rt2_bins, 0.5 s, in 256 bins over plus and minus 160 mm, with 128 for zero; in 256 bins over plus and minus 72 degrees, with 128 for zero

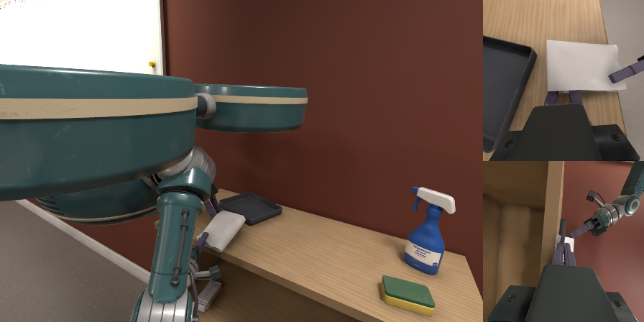R 228 -67 15, 94 35 1, -1 0 100, 2. L 330 -54 16, 1 -57 -82, -100 -2 0, 20. Camera -303 -513 459, 82 50 -27, 53 -85 3

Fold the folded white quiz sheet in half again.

0 128 128 128 128 128 128 254 128 149 171 133 128 128 157
